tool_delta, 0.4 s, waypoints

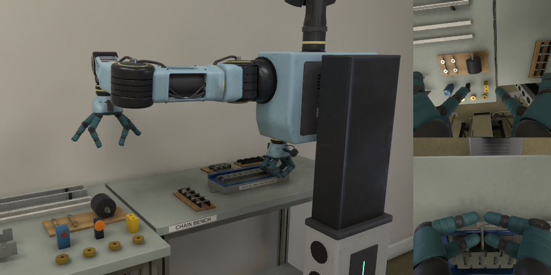R 259 456 1380, 0 100 -1, -85 0 -53, 5, tips 19 -11 109, 19 11 109, -19 11 109, -19 -11 109. L -282 263 1131, 0 100 0, 90 0 43, 112, tips 19 92 115, 19 -91 115, -19 -32 131, -19 31 132. Base. Camera 483, 0 22 98, 100 -1 0

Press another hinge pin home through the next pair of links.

R519501500500500500508t500496500i500504500m500504500r500496500 L499500500500500500500t500500500i500500500m500500500r500500500 B500500500
